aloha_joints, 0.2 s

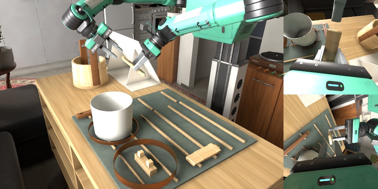R joints 95 19 -108 55 -35 100 153, 643 -101 268, -63 36 -69, -60 34 72, 24. L joints 95 18 -111 113 -140 59 -94, 577 -67 206, 59 -35 -73, -50 -86 0, 41. Torso joints 774. Base. Camera 1166 650 541, -59 -67 -45, -75 66 0
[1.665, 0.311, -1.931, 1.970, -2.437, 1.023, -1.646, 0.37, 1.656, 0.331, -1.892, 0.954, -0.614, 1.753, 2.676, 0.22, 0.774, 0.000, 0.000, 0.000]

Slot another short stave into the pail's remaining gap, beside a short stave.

[1.665, 0.311, -1.931, 1.970, -2.437, 1.023, -1.646, 0.28, 1.652, 0.337, -1.893, 0.977, -0.616, 1.736, 2.682, 0.22, 0.774, 0.000, 0.000, 0.000]
